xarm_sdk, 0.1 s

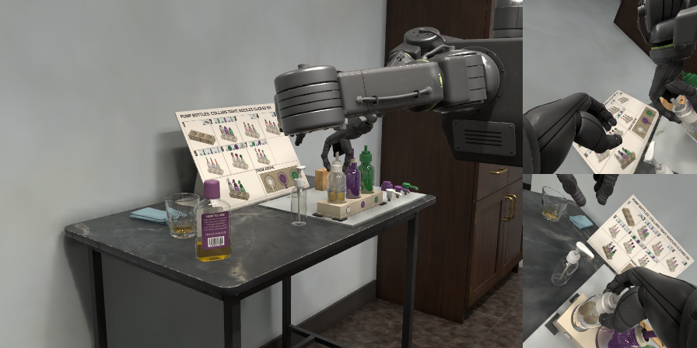R 442 13 134, 1 0 -100, 99 10 1, 25, tips 8 21 104, 20 58 105, 5 59 105, -8 36 47, -19 35 43. L 474 138 222, 48 -43 -77, -57 51 -64, 14, tips 13 -26 105, 17 -53 105, 4 -53 106, -11 -53 102, -23 -55 92. Base. Camera -310 1153 397, 65 -73 -20, -75 -66 -1
right.set_servo_cartesian([442.2, 12.5, 133.5, 179.6, -0.1, 95.8])
right.set_gripper_position(262)
right.move_thumb(8.1, 21.2, 103.8)
right.move_index(20.4, 57.9, 104.9)
right.move_middle(5.4, 59.4, 104.8)
right.move_ring(-8.3, 36.2, 47.1)
right.move_little(-18.7, 35.5, 43.1)
left.set_servo_cartesian([474.1, 138.2, 222.4, -140.1, 0.2, -131.9])
left.set_gripper_position(152)
left.move_thumb(12.7, -25.7, 104.9)
left.move_index(17.5, -52.6, 105.1)
left.move_middle(3.6, -52.9, 105.5)
left.move_ring(-10.9, -52.6, 101.7)
left.move_little(-23.2, -54.7, 91.7)
base.move(0.0, 0.0, 0.0)

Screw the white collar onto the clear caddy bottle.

right.set_servo_cartesian([442.3, 12.0, 131.5, 179.7, -0.1, 95.8])
right.set_gripper_position(101)
right.move_thumb(12.1, 45.2, 96.8)
right.move_index(18.4, 45.9, 101.9)
right.move_middle(5.4, 48.4, 101.8)
right.move_ring(-8.4, 36.4, 46.6)
right.move_little(-18.5, 35.6, 43.1)
left.set_servo_cartesian([474.3, 138.3, 222.3, -140.0, 0.1, -131.9])
left.move_thumb(12.6, -25.8, 104.9)
left.move_index(17.5, -52.5, 105.1)
left.move_middle(3.6, -53.0, 105.6)
left.move_little(-23.3, -55.1, 91.7)
base.move(0.0, -0.1, 0.0)
